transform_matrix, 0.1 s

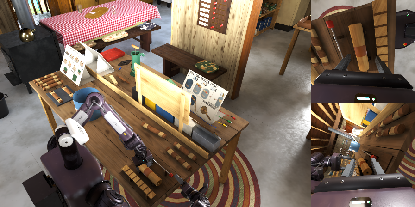R 520 -229 118, 21 97 -14, 45 -22 -87, 50. L 429 -30 119, 14 -1 -99, -95 28 -14, 76. Base. Camera -121 -738 1339, 53 57 -63, 73 -68 -1
right matrix: 0.869 0.447 0.214 0.520 -0.124 -0.223 0.967 -0.229 0.480 -0.867 -0.138 0.118; gripper: 0.050
left matrix: -0.277 -0.950 0.142 0.429 -0.960 0.279 -0.006 -0.030 -0.034 -0.138 -0.990 0.119; gripper: 0.076
base: 0.000 0.000 0.000

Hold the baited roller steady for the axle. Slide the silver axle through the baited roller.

right matrix: 0.663 0.735 0.142 0.527 0.011 -0.199 0.980 -0.223 0.748 -0.649 -0.140 0.111
left matrix: -0.175 -0.973 0.148 0.435 -0.984 0.177 0.000 -0.031 -0.026 -0.146 -0.989 0.110
